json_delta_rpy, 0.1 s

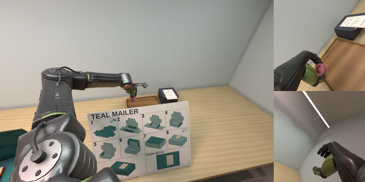R 397 -338 1238, 69 58 -43, 33 27 90, 44, tips 14 17 124, 21 77 125, 4 77 125, -12 77 122, -27 80 109. L 479 561 941, 0 0 -100, -79 -62 0, 37, tips 15 -21 124, 23 -72 125, 6 -74 125, -10 -42 56, -22 -42 51. Base. Head 49 36. Camera 79 66 1454, 54 61 -58, 75 -66 0

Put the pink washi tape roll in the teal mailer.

{"right": {"position": {"x": -0.4, "y": -0.2, "z": 0.0}, "grip": 0.47}, "left": {"position": {"x": -2.3, "y": -8.1, "z": 14.3}, "rotation": {"roll": 0.1, "pitch": 0.0, "yaw": -3.0}, "grip": 0.24}}
